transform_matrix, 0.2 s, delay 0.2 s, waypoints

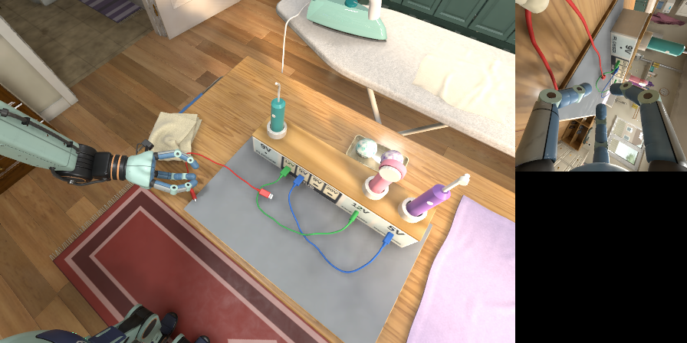R 515 36 81, 52 -76 -38, -1 -46 89, 32, tips 0 -25 146, 20 12 146, -21 12 146. Base. Camera 364 -270 661, 37 25 -89, 51 -86 -3
matrix: 0.854 -0.011 0.521 0.515 0.459 -0.456 -0.762 0.036 0.246 0.890 -0.384 0.081; gripper: 0.032; thumb: 0.000 -0.025 0.146; index: 0.020 0.012 0.146; middle: -0.021 0.012 0.146
base: 0.000 0.000 0.000

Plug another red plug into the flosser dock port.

matrix: 0.882 -0.248 0.401 0.512 0.263 -0.447 -0.855 0.038 0.392 0.859 -0.329 0.079; gripper: 0.026; thumb: 0.000 -0.023 0.146; index: 0.018 0.011 0.146; middle: -0.019 0.011 0.146
